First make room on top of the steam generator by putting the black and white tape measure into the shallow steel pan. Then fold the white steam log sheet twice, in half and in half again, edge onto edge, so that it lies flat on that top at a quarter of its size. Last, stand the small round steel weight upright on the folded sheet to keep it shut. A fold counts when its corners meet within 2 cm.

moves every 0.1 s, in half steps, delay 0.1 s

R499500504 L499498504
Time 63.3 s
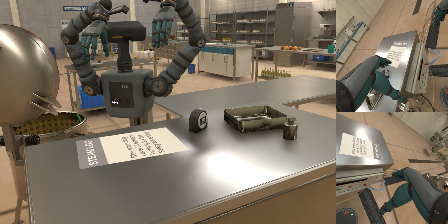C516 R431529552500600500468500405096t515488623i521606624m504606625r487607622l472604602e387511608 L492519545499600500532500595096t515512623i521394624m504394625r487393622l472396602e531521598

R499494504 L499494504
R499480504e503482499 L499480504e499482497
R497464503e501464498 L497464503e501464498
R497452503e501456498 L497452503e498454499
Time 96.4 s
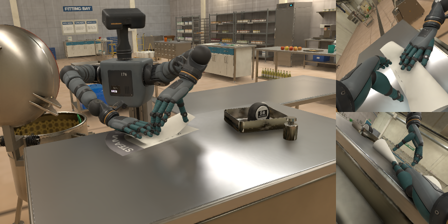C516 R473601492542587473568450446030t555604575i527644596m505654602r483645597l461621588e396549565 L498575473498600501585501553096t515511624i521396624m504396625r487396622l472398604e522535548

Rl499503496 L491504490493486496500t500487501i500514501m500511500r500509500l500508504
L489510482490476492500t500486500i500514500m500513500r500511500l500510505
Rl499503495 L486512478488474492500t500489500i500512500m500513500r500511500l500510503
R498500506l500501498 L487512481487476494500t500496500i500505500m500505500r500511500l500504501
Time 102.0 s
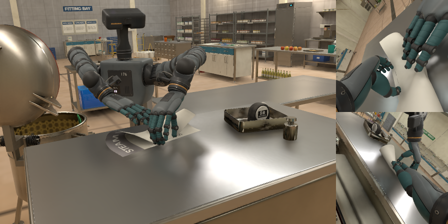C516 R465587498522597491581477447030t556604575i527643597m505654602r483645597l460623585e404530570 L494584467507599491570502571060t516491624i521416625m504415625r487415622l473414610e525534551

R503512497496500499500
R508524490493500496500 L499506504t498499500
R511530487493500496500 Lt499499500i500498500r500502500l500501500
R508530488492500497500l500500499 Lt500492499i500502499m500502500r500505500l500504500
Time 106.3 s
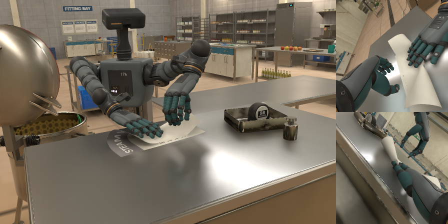C516 R472599492527594480574467442030t556604575i527644597m504654601r483645597l461623586e406540567 L506570472505600492577501564042t515482624i521424625m504425625r487425622l473423609e528533554

L519474551503536503500t500499500
L514476558503536505500t501494500i500504500m500502500
Ri501499501 L502486564503528503500t500501500i500501500m500501500
Rm499494506 L481500569504516501500e541502541
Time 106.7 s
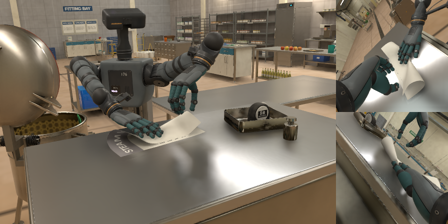C516 R472599492527594480574467442030t556604575i527643597m504654601r483645597l461623586e406540567 L510565482500600493591503541037t515478624i521427625m504426625r487425622l473423609e532533557

Rm499494507 L472516564
L474532546
L482540530500500500500t500501500
L487542519
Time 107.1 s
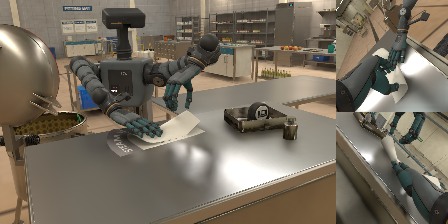C516 R472599492527594480574467442030t556604575i527643597m504654602r483645597l460623586e406540567 L505570494499600494593503537039t515480624i521426625m504426625r487425622l473423609e541537566

Ri500500501 L490540516
L493536515
L493530515
Ri501500500 L491528514
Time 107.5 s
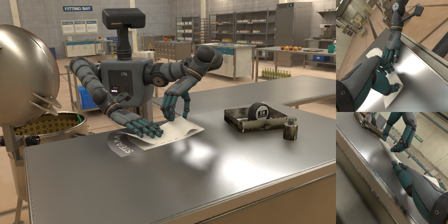C516 R472599492527594480574466442030t556604575i527644597m504654602r483645597l460623586e406540567 L503579497499600494593503537040t515481624i521426625m504426625r487425622l473423609e544542568

Ri500501499 L492526512t500499500
L495524509
Ri500500499 L497518508
hold
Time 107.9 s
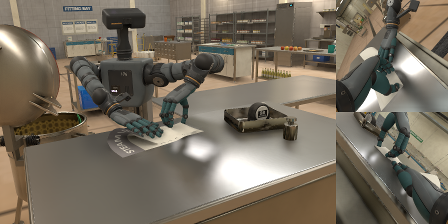C516 R472599492527594480574466442031t556604575i527645596m504654602r483645597l460623586e406540567 L502583498499600494593503537040t515481624i521426625m504426625r487425622l473423609e546544569

Lm500499500
hold
Ri501501498 Li500499500
Ri501501498
Ri501501497 Li501499500
R497504508i501501497
R490486503i501502495 Lm500499501
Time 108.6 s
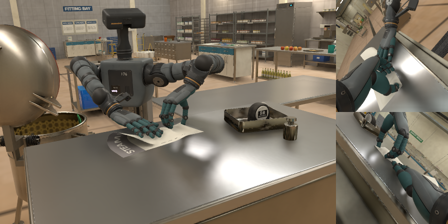C516 R472599492527594480574466442030t556604575i527643598m504654602r483645597l460623586e406540567 L502584498499600494593503537040t514481624i521425625m504426625r487425622l473423609e545544569

R482466496i501503494m500493506 Lt501499501
R470452488502502501500i500503495m500496504 Li499501500
R461448483501502498500i500502498m501503496
R446456473499504497500m501506495 Lt501499500
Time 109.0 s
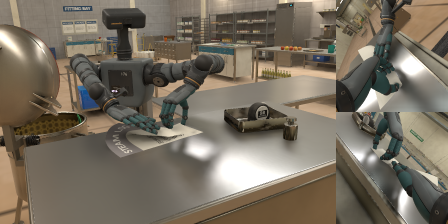C516 R467592490526595481574467441027t556604575i527644597m504647608r483645597l460623586e405536568 L502583498499600494593503537040t515481625i521425625m504425626r487425622l473423609e545544569

R434468465499506497500m500505495 Lm500501500
R431486466499506497500
R439502473498506499500m500502497
R456522485498504499500m500503497
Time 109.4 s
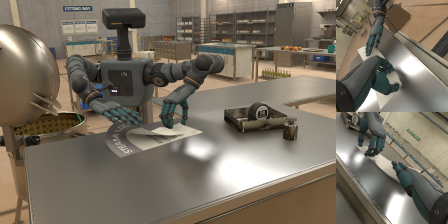C516 R452587481527594478571466439029t556604575i527645595m504651605r483645597l460623586e401540567 L502583498500600494593503537040t515481625i521426625m504425626r487425622l473423609e545544569

R473538497499502497500 Lt502498499m500500499
R481540506497500497500
R484536511m500501498
R484530511m500500499
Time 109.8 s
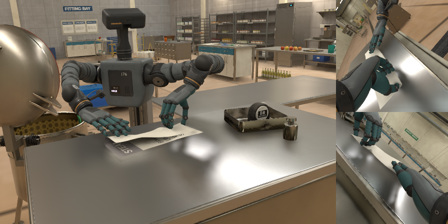C516 R448594480528593477570464439031t556604575i527645595m504654602r483645597l460623586e396544566 L502584498500600494593503537040t515481624i521426625m504426625r487425622l473423609e546544569

R484530509499500497500m500499500
R489524509
R492522510
R497512509 L498504506t502498501
